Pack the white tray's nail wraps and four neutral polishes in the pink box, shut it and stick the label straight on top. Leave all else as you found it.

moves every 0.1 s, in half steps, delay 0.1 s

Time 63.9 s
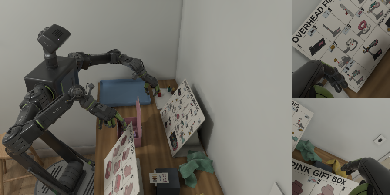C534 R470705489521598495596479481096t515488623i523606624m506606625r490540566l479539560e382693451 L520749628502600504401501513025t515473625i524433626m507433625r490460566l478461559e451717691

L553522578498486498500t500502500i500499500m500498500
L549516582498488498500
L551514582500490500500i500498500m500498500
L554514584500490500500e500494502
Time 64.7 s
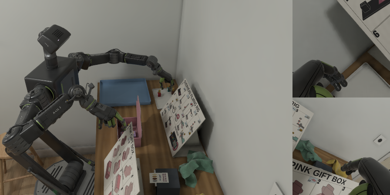C534 R470705490521598495596479481096t515488623i523606624m506606625r490540566l479539560e382693451 L545758664500600502400500495032t514477625i524430626m507430625r490460566l478461559e450717691

L551514578498490498500t501502500i500498500
L550512574500490498500
L548512570500492500500
L530508546
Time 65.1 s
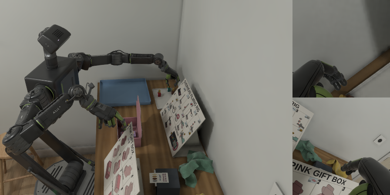C534 R470705490521598495596479481096t515488623i523606624m506606625r490540566l479539560e382693451 L556762682500600500401499488036t515478625i524428626m507428625r490460566l478461559e458716683

L510502515502498498500
hold
hold
hold
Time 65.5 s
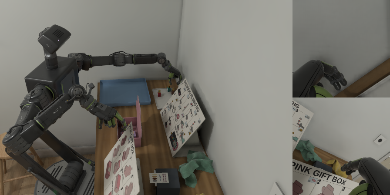C534 R470705490521598495596479481096t515488623i523606624m506606625r490540566l479539560e382693451 L559763687500600500401500486036t515479625i524428626m507428626r490460566l478461559e459716681

hold
hold
L499496496
L497496496
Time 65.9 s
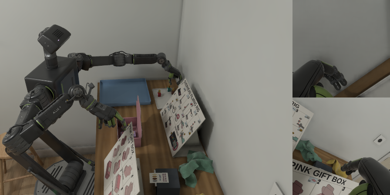C534 R470705490521598495596479481096t515488623i523606624m506606625r490540566l479539560e382693451 L559763686500600500401500486036t515479625i524428626m507428626r490460566l478461559e459716681

hold
hold
hold
L500520498
L502542500
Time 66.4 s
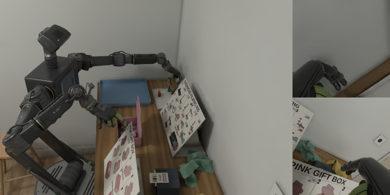C534 R470705490521598495596479481096t515488623i523606624m506606625r490540566l479539560e382693451 L559763686500600500401500486036t515479625i524428626m507428625r490460566l478461559e459717680

L502546500
L500540500
L498528500
L496516503
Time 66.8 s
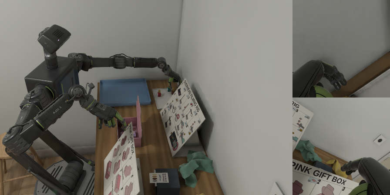C534 R470705490521598495596479481096t515488623i523606624m506606625r490540566l479539560e382693451 L560774686500600500401500486036t515479625i524428626m507428625r490460566l478461559e460720678

hold
L498498500
Lt500493500i500507500m500506500
hold
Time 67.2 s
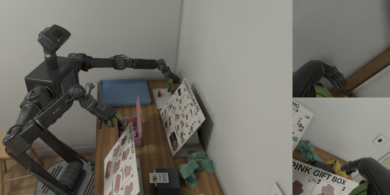C534 R470705490521598495596479481096t515488623i523606624m506606625r490540566l479539560e382693451 L560775686500600500401500486036t515479625i524428626m507428626r490460566l478461559e460721677

Lt500494500i500507500m500506500
Lt500494500i499507500m500506500
Lt500495500i500507500m500506500
Lt500495499i500508499m500506499
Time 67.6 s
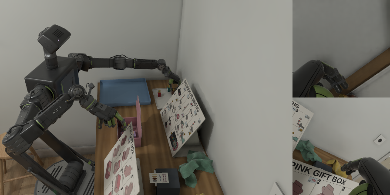C534 R470705490521598495596479481096t515488623i523606624m506606625r490540566l479539560e382693451 L560775686500600500401500486018t515470625i524438626m507437626r490460566l478461559e460721677

Lt500494499i500508499m500506499
Li500507500m500505500
L498494500t499501500i500505500m499500500
L496476501t499497499i499501499m499502499
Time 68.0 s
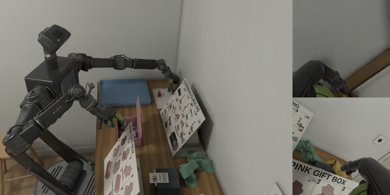C534 R470705490521598495596479481096t515488623i523606624m506606625r490540566l479539560e382693451 L560775686500600500401500486008t516467625i524446626m507441626r490460566l478461559e460721677

L496458501t500492498i499501498m499503498r500500498l501500499
L492446501t501488496i499502498m500505497r500500497l501500497
L488442500t501492498m500504498
L488442498m500505498r500500497l500500497e491474521
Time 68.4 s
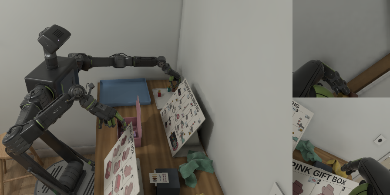C534 R470705490521598495596479481096t515488623i523606624m506606625r490540566l479539560e382693451 L559766687500600501401500486006t516465624i524447624m506441625r490460564l479461557e458717682

L490446497m500506498r500500497
L492466499r500500497l500500498
Lr500500497l500499498
hold
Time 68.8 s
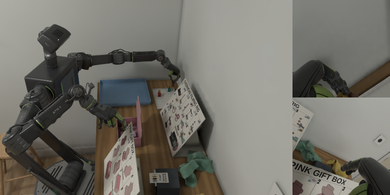C534 R470705490521598495596479481096t515488623i523606624m506606625r490540566l479539560e382693451 L557757686500600501401500486006t516466624i524447624m506441625r490460560l479461555e457714684

L498498498t500493498r500499498l500499498
hold
L493496495
L472488469i499502500r499499499l500499499
L446482441
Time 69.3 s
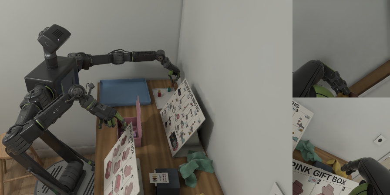C534 R470705490521598495596479481096t515488623i523606624m506606625r490540566l479539560e382693451 L556757685500600500401500486006t516466624i523447624m506441625r490459558l479459552e455714687

L432478426500502500500
L429476423t499491498r500499499l500500499
L431474422t500490497i500503499m500507497
L433474422498502502500r500499499
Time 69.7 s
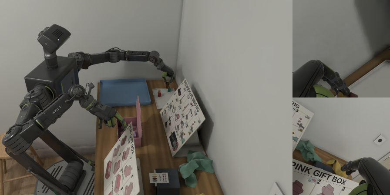C534 R470705490521598495596479481096t515488623i523606624m506606625r490540566l479539560e382693451 L542752669501600501401501487006t515465624i523447625m506441625r490458557l478458551e447715695

L433476422t500489497i499504499m499508497r500499499
L431476424
L431474422e500490502
L433472422500502500500
